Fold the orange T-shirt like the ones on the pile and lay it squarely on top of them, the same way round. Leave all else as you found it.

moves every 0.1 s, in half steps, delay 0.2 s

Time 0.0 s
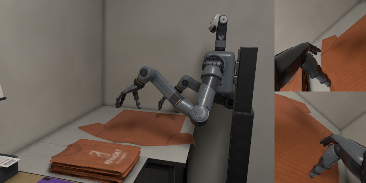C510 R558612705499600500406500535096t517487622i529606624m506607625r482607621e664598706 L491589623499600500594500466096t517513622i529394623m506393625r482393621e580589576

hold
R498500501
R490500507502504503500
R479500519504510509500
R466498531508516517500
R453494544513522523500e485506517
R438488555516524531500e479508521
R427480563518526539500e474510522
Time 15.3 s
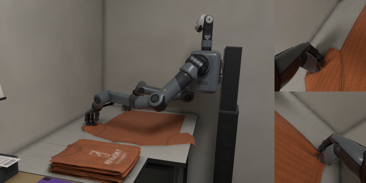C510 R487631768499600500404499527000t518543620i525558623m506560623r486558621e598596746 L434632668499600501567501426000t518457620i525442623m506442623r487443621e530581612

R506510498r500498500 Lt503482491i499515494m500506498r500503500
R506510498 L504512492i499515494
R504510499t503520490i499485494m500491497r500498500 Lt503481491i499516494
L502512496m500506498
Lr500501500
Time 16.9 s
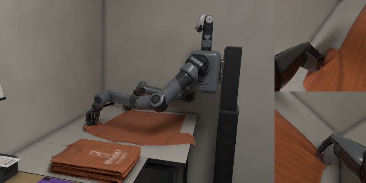C510 R488631768499600500404499527000t518543621i524558624m506559624r487554621e599596746 L435632667500600501567501426000t517455621i524443624m506444624r487449621e531581611

R504492499t503523489i499484493 L515446496504494505500t504478489
R504488499r500499500 L521448494504492505500m500508497
R503486500 L524450492502490503500
R502488499i499483493 L528454491504486502500r500501500
R502490499 L533456490505484504500t504477489i499518492
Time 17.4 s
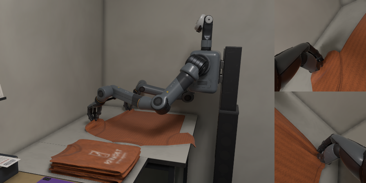C510 R489629767501600500404501527000t518543621i524558624m506559624r487553621e599596746 L439619666496600503571505430000t516456621i524444625m506445624r487449621e536584605

R504492499 L539460488504484505500
R507490500 L543462487504482505500
R506492498 L546468488502480503500i498519492m500508496r500501500
R506494498 L550472487502478503500
R506494498 L552474486504476505500
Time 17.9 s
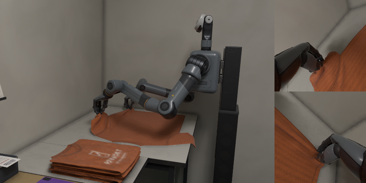C510 R490626767501600500404501527000t518543621i524558624m506558624r487553621e599596746 L449608663491599506581511443000t516455621i524443625m506445624r487450621e546590600

R506494498 L553478484502476506500
L537488489500484503500t505477488
Lm500508496
R498500501
hold
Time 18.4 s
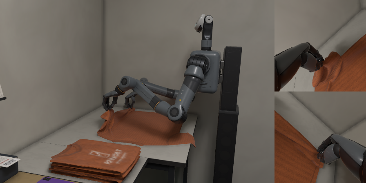C510 R491625767501600500404501527000t518543621i524558624m506558624r487553621e600597746 L461602660486599506590515459000t516455621i524444625m506445624r487451621e556594598

hold
L502498499
hold
R502500499 L502498499
hold
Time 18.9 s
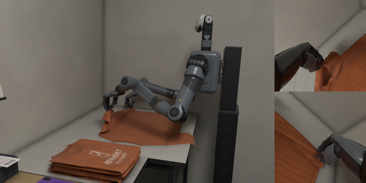C510 R491625767501600500404501527000t518543621i524558624m506558624r487553621e600596746 L461602660486599505590515459000t516455621i524444625m506445624r487451621e556594598

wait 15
Lm500509496
hold
hold
hold
hold
hold
hold
hold
hold
hold
hold
hold
hold
B491500500
B477500500
B464500500
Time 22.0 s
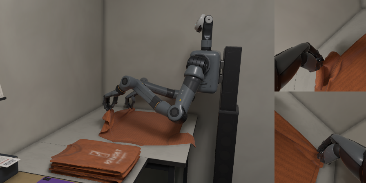C510 R491625767502600500404502527000t518543621i524558624m506558624r487553621e601597746 L461603660487599505590514458000t516455621i524444625m506445624r487451621e557594597

R510490497 B460500500
B467500500
B483500500
hold
hold
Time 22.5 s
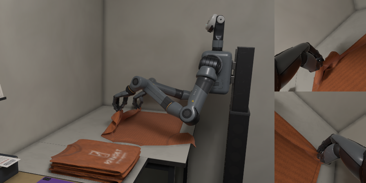C510 R509623760501600500404501527000t518543621i524558624m506558624r487553621e617597740 L479601653486599506590515459000t516455621i524444625m506445624r487451621e572594592

hold
hold
hold
hold
hold
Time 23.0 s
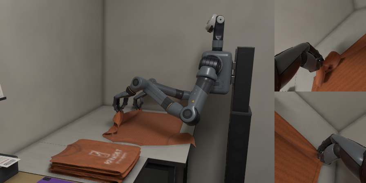C510 R508625761501600500404501527000t518543621i524558624m506558624r487553621e617597740 L478602654486599505590515458000t516455621i524444625m506445624r487451621e572594592

hold
hold
hold
R503490500502500509500 L508490497502490503500
R504484502505500516500 L513484497503480508500
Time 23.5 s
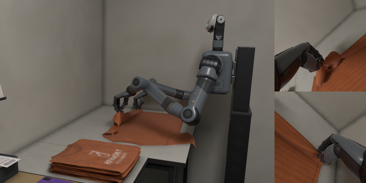C510 R508625761501600500404501527000t518543621i524558624m506558624r487553621e617597740 L477602654486599505590515458000t516455621i524444625m506445624r487451621e572594592

R510482503507500520500 L516482498503476510500
R510480503506500521500 L518482497503476510500
R508482501506500521500 L518482497503478510500
R506484501506500521500 L515482496503478510500
R506484501505500519500 L515482496502476509500
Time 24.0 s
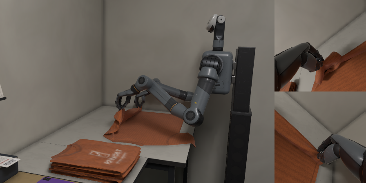C510 R509620762486599504405485527000t518543621i524558624m506559624r487553621e625599738 L481598653478597505594523476000t516455621i524444625m506445624r487451621e578597595

R507484502506500518500 L516484498502478509500
R504490502504500512500 L510490500
L503496500500496503500
hold
hold
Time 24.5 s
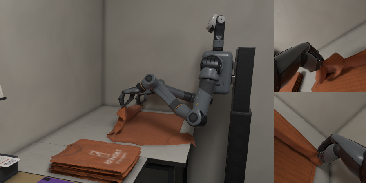C510 R510616762471595508408470526000t518543621i524558624m506559625r487553621e631600736 L484594652470595503595530492000t516455621i524444625m506445624r487451621e582599598

hold
hold
hold
hold
hold
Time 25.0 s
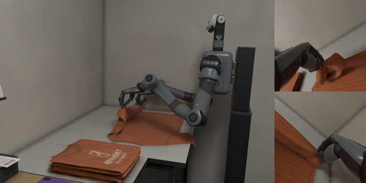C510 R510616762471595508408470526000t518543621i524558624m506559625r487553621e631600736 L484594652470595502595530492000t516455621i524444625m506445624r487451621e582599598

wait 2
R503504500501500504500 L515510496500492503500
R504508499503500508500 L530520493500486507500
R506510498502500509500 L536526490502484509500
R505510496503500510500 L534530492500484510500
R504514499503500510500 L532534493499486508500
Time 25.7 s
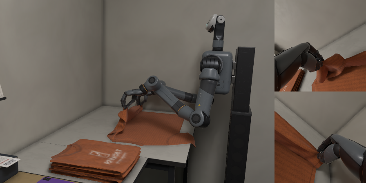C510 R510618762467594509410466526000t518543621i524558624m506559625r487553621e633601734 L488598651466594500594534500000t516455621i524444625m506445624r487451621e589600598

R504514499503500510500e521500501 L530536493499486508500
R504516499503500510500e523498507 L528540494500486510500
R504516499503500510500e520500503 L529542495499488511500
R505516496502500509500e516502491 L531548494497490510500
R505516496503500510500t503523489 L528552494497490510500
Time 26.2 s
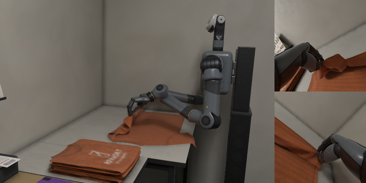C510 R511622762458590512413457525000t518543621i524558624m506559625r487553621e639601734 L496608649457590494590543512000t516454621i524444625m506445624r487451621e602601596

R503516498503500510500 L522552493497490510500
R504516499504500509500e514500492 L519548495499492508500
R504512499504500509500m500490496r500499500e513500497 L516544498499494508500
R504514499502500509500e512500493 L514542499497494510500
R503512500502500509500e506502485 L510540497497496510500
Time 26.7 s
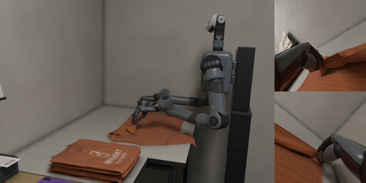C510 R512625761451586514418449523000t518543621i525558624m506559625r487553621e643602730 L502621648450586489584551518000t516454621i524444625m506445624r487451621e611599594

R502508499502500509500 L508536497499496508500
R502506499502500506500 L506522498
hold
L500500500
R500500500
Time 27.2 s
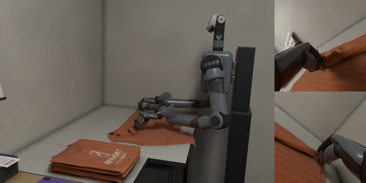C510 R512627761446582516421443523000t518543621i525558624m506559625r487552621e644602727 L504628647446583486580556520000t516454621i524444625m506445624r487451621e612599593

hold
hold
L498500501
hold
L497502500
hold
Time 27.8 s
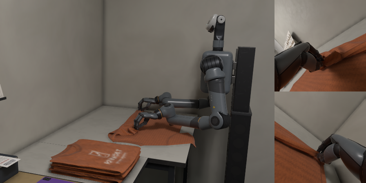C510 R512627761446582516421443523000t518543621i525558624m506559625r487552621e644602727 L504628647446583487581556520000t516454621i524444625m506445624r487451621e612599593

L500500500
hold
R500500500498500497500t503521490i499483493 L500500500500500497500t504480490i499517492m500508496
R500500500497500492500t501510496i499490496m500494497r500503500 L500500500502500493500t503491497i499509496m500503498r500496500
R501500502499500488500t500495501i500499499m500500499r499507500 L501500502503500490500t502507502i500499499m500496500r499490500
R503500500497500487500t499490502i500502500m500502499r499507500 L503500500503500488500t501512503i500496500m500495501r499490500
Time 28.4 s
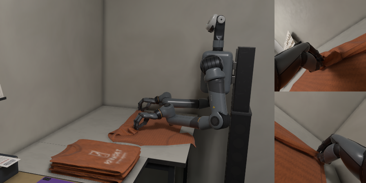C510 R512627761447584515420445523000t518543621i525558625m506558625r487552621e644602729 L504628647447584487581554520000t516454621i524444625m506445624r487451621e612599594

R503500500495500486500t499487502i500505501m500505500r499508500 L502498499503500488500t501514503i500496500m500495500r499493500
R500498500496500488500 L502498499503500488500t500512501i501494500m500495500r499494500
R500498500497500487500t500494500i500505500m500505500r500505500 L500500500503500488500t500506500
R502500499497500487500t500497500m500503500r500504500 L500500500503500488500t500504500i500495500m500496500r500495500
R500500500496500488500t500497500i500504500m500504500r500504500 L501500502503500488500m500496500r500496500
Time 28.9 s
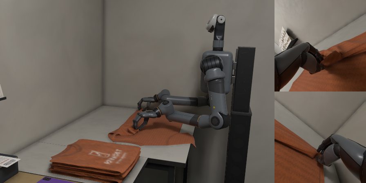C510 R513628761457590512414455525016t516530624i525562625m506563625r486562621e642601735 L504628647457590490587544522015t517469624i525438625m506438624r486438621e612600596

R501500502495500486500t500496500i500504500m500503500r500504500 L501500502503500488500t500504500i500496500m500495500r500496500
R503500500495500486500t500495500i500505500m500505500r500505500 L502500499502500486500t500504500i500496500m500496500r500496500e488502501
R502500499497498487500 L502498499502500486500t500505500i500495500m500496500r500496500e481502495
R502500499497498487500t500496500i500504500m500504500r500504500 L500498500501500489500m500497500r500496500
R498500507496500488500t500496500i500504500m500503500r500504500 L499500506501500489500t500505500i500496500m500495500r500496500
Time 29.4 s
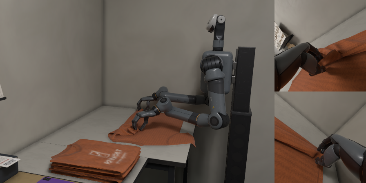C510 R514628760469595508409468526028t516525623i526569625m506569625r485569621e639600739 L505629647468595492592533523026t517474624i525432625m506432624r486432621e610601597

R498504514496500488500t500495500i500504500m500504500r500504500 L500500513501500489500i500497500r500496500
R497504515497500487500t500495500i500504500m500504500r500504500e483490523 L500502513502500486500t500505500i500495500m500495500r500496500
R498508514498500501500 L497502512498500504500r500497500 B500500500
R497508512 Li500498500
hold
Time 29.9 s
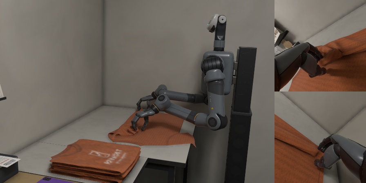C510 R515628759475597507407474527040t516519623i526575625m506575625r485575621e638599741 L506629647478597496595523523039t517481624i526425625m506425624r485425621e609601598

L500498510497500500500
hold
R500504510e498502491
Re497504482
R501504504e496506478
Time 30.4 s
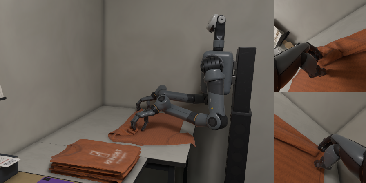C510 R514628759475596507407474526042t516517623i526576625m506576625r485576621e638600740 L505629647474596494594527523041t517482624i526424625m506424624r485424621e609601598

Re497504482
hold
hold
Rt500500501
hold
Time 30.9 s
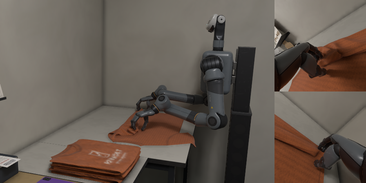C510 R514629759475597506407474527041t516518623i526576625m506576625r485576621e637600737 L505629647474596494594527523041t517482624i526424625m506424624r485424621e609601598

R500500500
hold
Rt500498500e492506473
R500502500e486510453
Re484510447
